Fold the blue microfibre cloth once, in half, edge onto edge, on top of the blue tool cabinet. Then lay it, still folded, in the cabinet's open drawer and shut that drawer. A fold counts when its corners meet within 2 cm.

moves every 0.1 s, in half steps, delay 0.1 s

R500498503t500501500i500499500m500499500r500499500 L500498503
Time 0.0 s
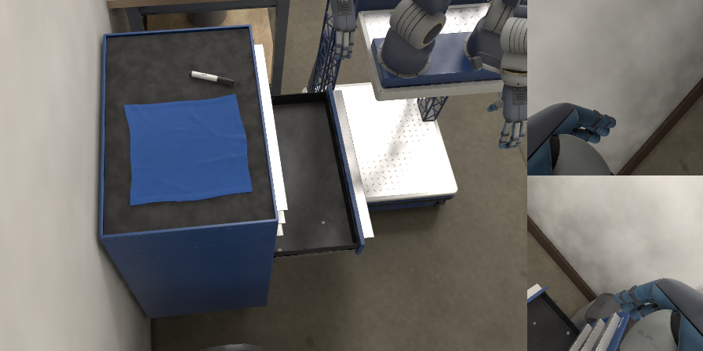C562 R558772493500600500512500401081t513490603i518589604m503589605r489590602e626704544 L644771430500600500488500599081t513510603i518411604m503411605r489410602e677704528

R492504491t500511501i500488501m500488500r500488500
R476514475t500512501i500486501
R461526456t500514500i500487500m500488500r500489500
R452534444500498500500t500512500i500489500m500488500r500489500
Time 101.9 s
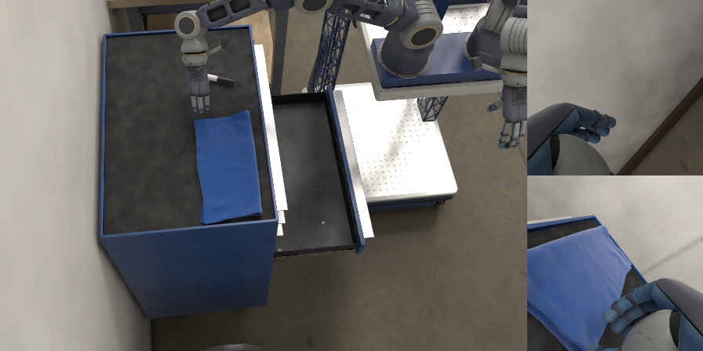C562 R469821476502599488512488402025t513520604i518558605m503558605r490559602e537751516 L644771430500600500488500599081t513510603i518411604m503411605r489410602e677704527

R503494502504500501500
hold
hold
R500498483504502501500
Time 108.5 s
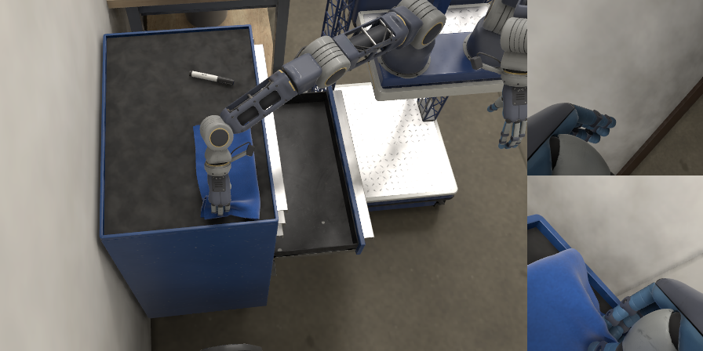C562 R485835405500600497505497400009t512524605i518545606m503546606r490542602e546774477 L644771430500600500487500599081t513510603i518411604m503411605r489410602e677704527

R502508504m500494499
Rm500494500
Rt501510498i499496499m500498499
R501506506t502518495i499491497m501497497
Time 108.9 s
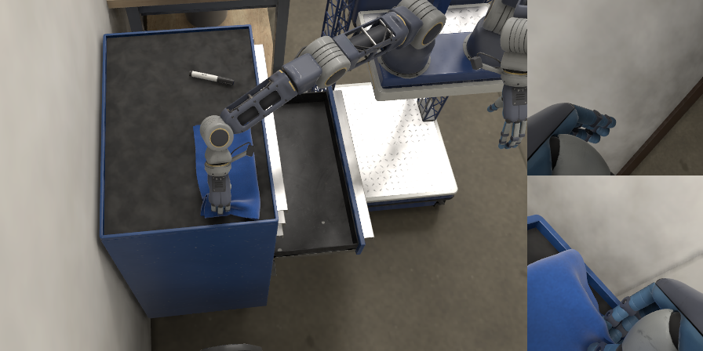C562 R485835405500600497506497400008t512522605i518544606m503542606r490539603e546774477 L644771430500600500487500599081t513510603i518411604m503411605r489410602e677704527

R501504506t503526491i499486495m501494496
Rt503526491i499487494
hold
Rt502527490i494490495m501492496
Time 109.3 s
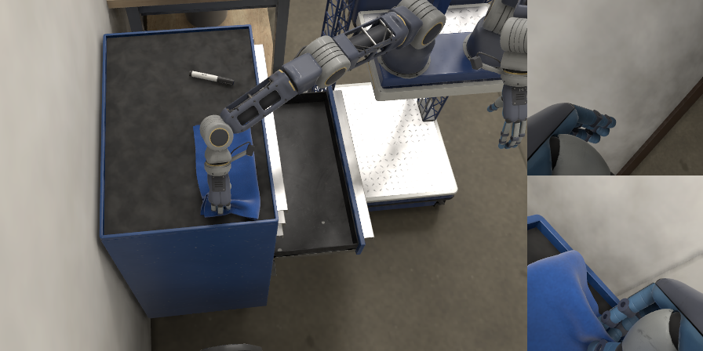C562 R485835405500600498505497400005t513524605i523540605m503543606r490539603e546774477 L644771430500600500488500599081t513510603i518411604m503411605r489410602e677704528

R502502504m501491496
Ri494488495
R502502501
hold
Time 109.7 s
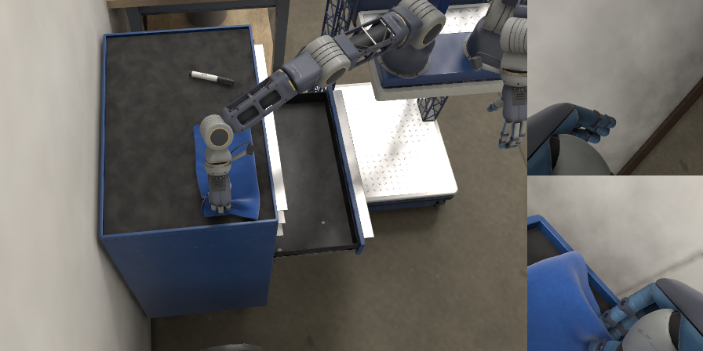C562 R485835406500600498505498400005t512525605i521542606m504543606r490539603e546774477 L644771430500600500488500599081t513510603i518411604m503411605r489410602e677704528

Rt502527490m500491496
hold
hold
R502486507i494488495m501490496
R502468514497500500500
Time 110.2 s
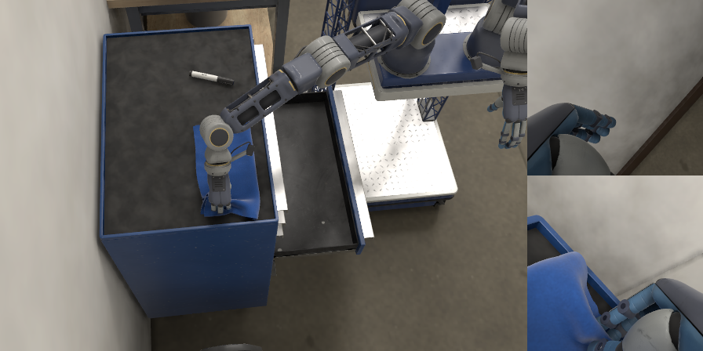C562 R485834406501600498505498400005t512524605i521541605m504542606r490539603e546773477 L644771430500600500488500599081t513510603i518411604m503411605r489410602e677704528

R501450518493500500500t503528490i495487494
R502438521493500500500m499491495
R504432531494504501500
R507426538494510501500
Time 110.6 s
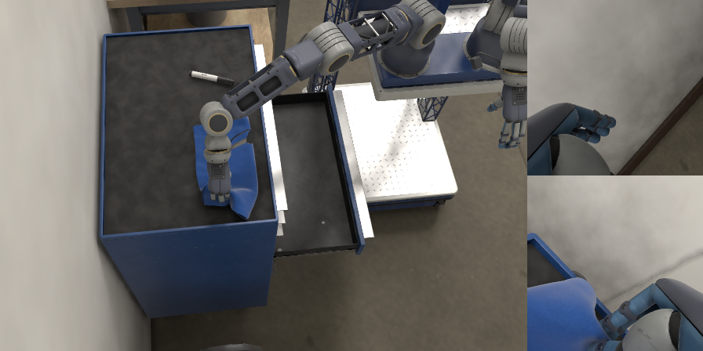C562 R485825409501600494505494400004t512524605i519541605m506541607r490539603e547765480 L644771430500600500488500599081t513510603i518411604m503411605r489410602e677704528

R505418544493514500500i497486494
R503414547494514501500
R506412549496514499500
R511414548496516499500
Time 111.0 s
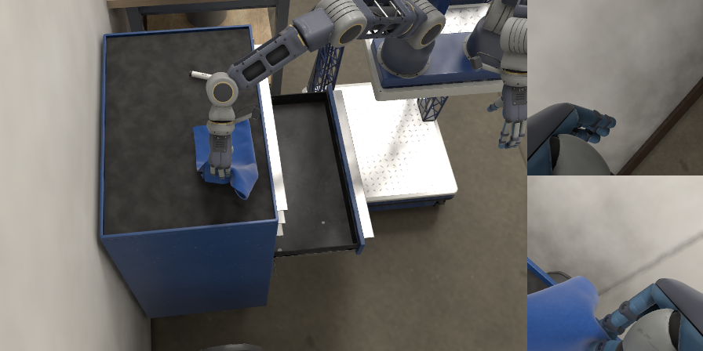C562 R486808418499599489495489401004t512524605i519541605m506542607r490539603e552747487 L644771430500600500487500599081t513510603i518411604m503411605r489410602e677704528

R515414554496518499500
R517412555498520499500
R521410553503524500500
R529412549506530499500
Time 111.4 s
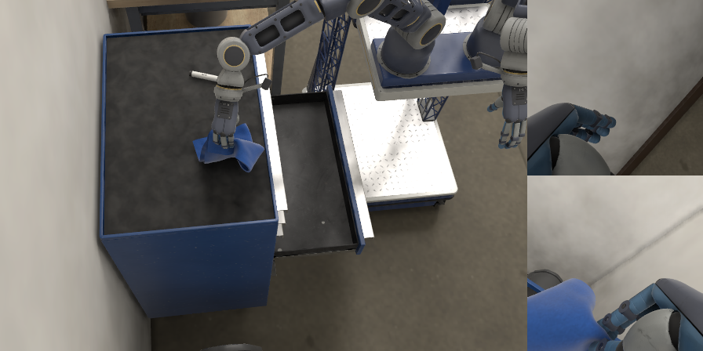C562 R488789429498599488481487403004t511525605i519541605m506542607r490539603e561732495 L644771430500600500487500599081t513510603i518411604m503411605r489410602e677704528

R533414547507532498500
R532418544505530496500
R532418541505528496500
R532420537506528499500
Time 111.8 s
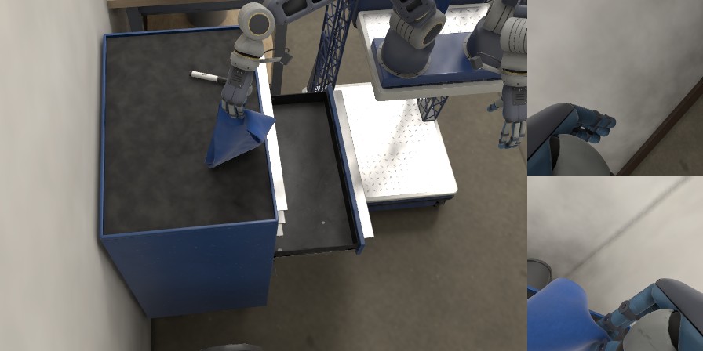C562 R495772438497600492459492409004t510525605i519541605m506542607r489539603e575719500 L644771430500600500488500599081t513510603i518411604m503411605r489410602e677704528

R529434532506524499500
R522452524504518498500
R511474516
R505488506
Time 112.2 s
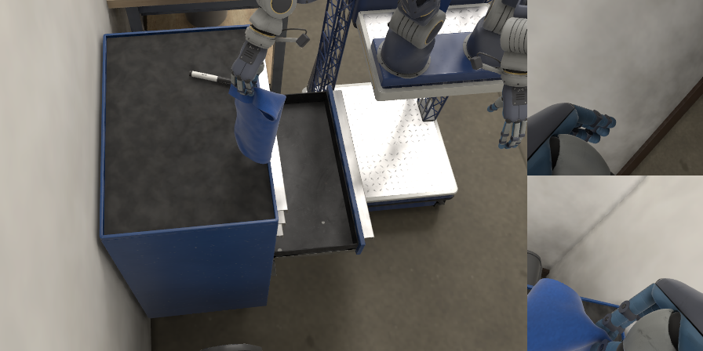C562 R500759444497600495446495416004t510525605i519540605m507543607r489539603e586713504 L644771430500600500487500599081t513510603i518411604m503411605r489410602e677704527

hold
hold
hold
hold
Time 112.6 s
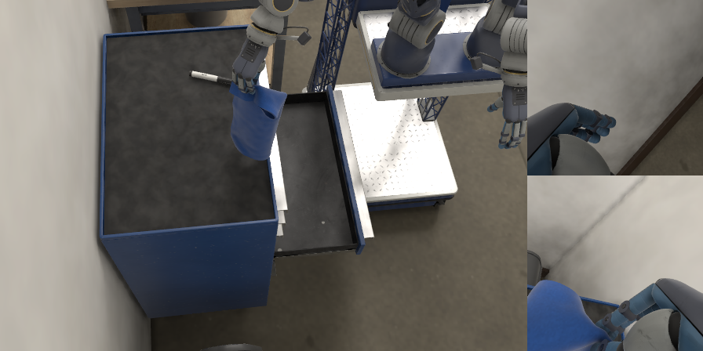C562 R500759444497600496446495416004t510525605i519540605m507543607r489539603e586712505 L644771430500600500487500599081t513510603i518411604m503411605r489410602e677704528

hold
hold
hold
R512498504500508500500
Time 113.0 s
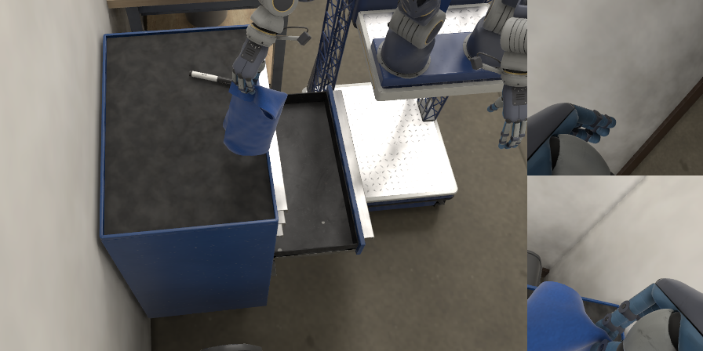C562 R500759444497600496446495416004t510525605i519540605m507543607r489539603e586712505 L644771430500600500487500599081t513510603i518411604m503411605r489410602e677704528

R526498505500518500500
R544498505500526500500
R554500508501532498500
R560500510501536498500
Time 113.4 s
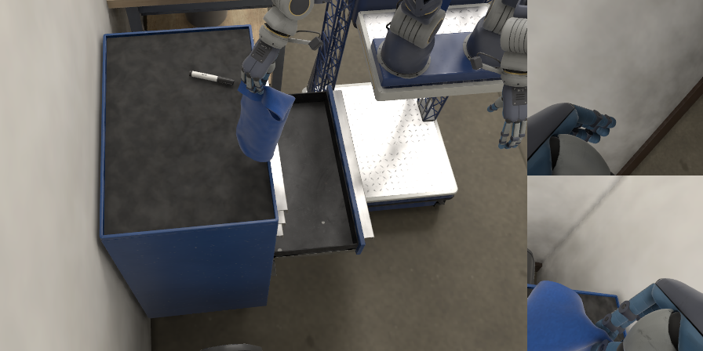C562 R508760445497600497432496427004t509525605i519540605m507543607r489539603e596709508 L644771430500600500487500599081t513510603i518411604m503411605r489410602e677704527

R563498509501538498500
R567496510501538498500
R570496513500538497500
R568498513500538497500t507528490
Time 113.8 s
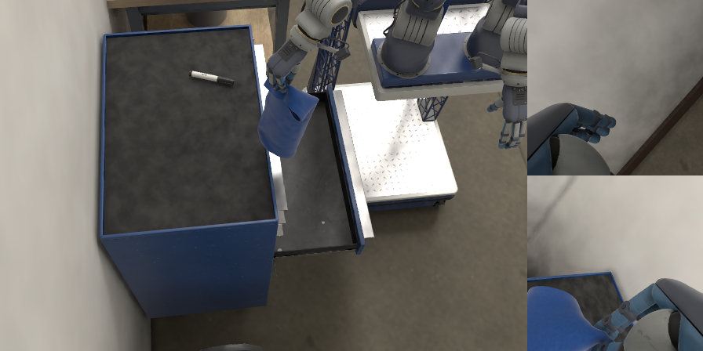C562 R523759447498600497414497449004t508525605i519539605m507543607r489539603e607705515 L644771430500600500487500599081t513510603i518411604m503411605r489410602e677704528

R566498512501540498500
R567498510501540498500
R568496509501540498500
R564500508501540498500
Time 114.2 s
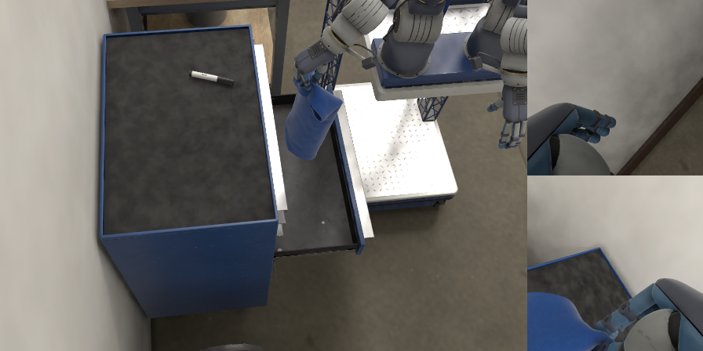C562 R535760449498600498404498471003t507525605i518539605m507543607r489540603e610704522 L644771430500600500487500599081t513510603i518411604m503411605r489410602e677704527

R558506509501538498500
R552508511500538497500
R549512511500540497500
R543518512501540498500
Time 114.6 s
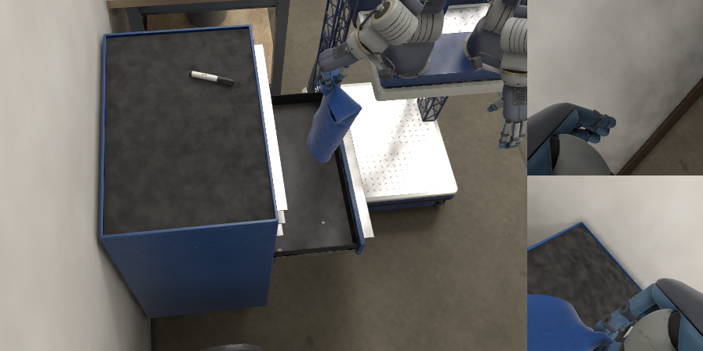C562 R549762451499600499400499503003t506525605i518539604m507543607r489540603e612703525 L644771430500600500487500599081t513510603i518411604m503411605r489410602e677704527

R539524512501538498500
R534530511503538500500
R529536512504538501500
R524542511505538504500
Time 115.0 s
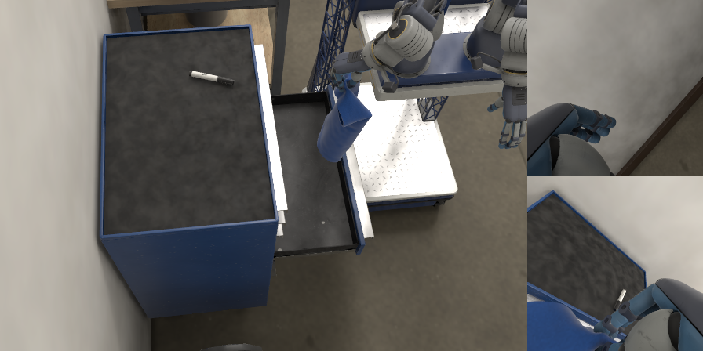C562 R556768453499600501405498531003t505526605i518538604m507543607r489540603e613704519 L644771430500600500487500599081t513510603i518411604m503411605r489410602e677704528

R518546509504538505500
R511552508505538504500
R505556506505538504500e513514435
R500558507505538504500
